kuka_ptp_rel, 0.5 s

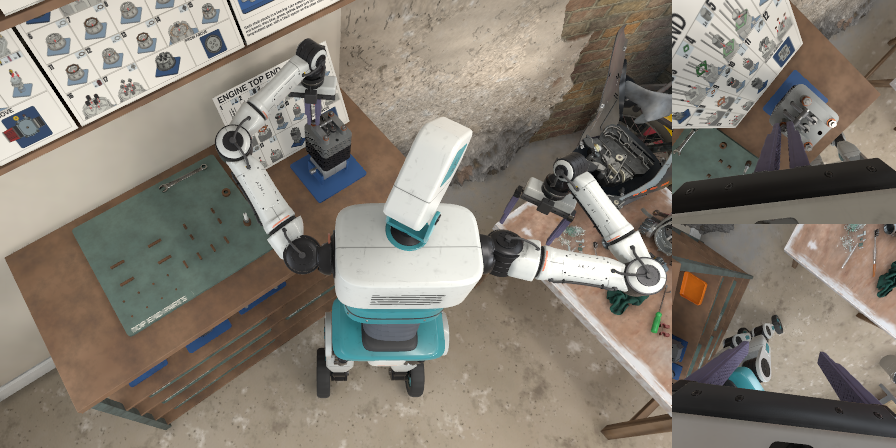R joints 74 109 -57 135 -63 105 -119, 196 -388 179, -18 10 -98, -50 -87 0, 128. L joints 116 36 -97 78 -71 102 37, 517 221 268, 0 0 -100, -10 -99 0, 12. Torso joints 402. Base. Camera -430 190 1465, 45 -2 -89, -1 -100 2

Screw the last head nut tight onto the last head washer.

L: PTP_REL {A1 -2.59, A2 0.20, A3 4.06, A4 -0.04, A5 -2.39, A6 1.99, A7 -55.43}
L: GRIP(0.0)
